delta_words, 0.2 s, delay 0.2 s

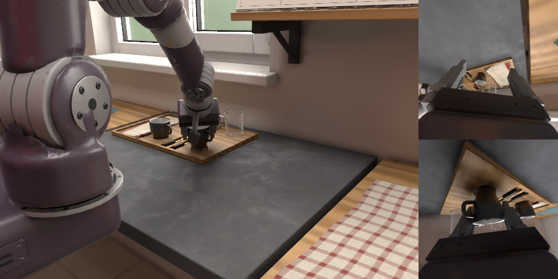R -40 308 903, -5 74 67, -100 0 -8, 60. L -346 228 958, 37 93 8, -22 0 98, 93. Base. Camera 1161, -1 34 94, 100 4 0

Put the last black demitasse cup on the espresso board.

R right 1 down 2 near 1 tipaway 0 close 5 L right 0 B500500500
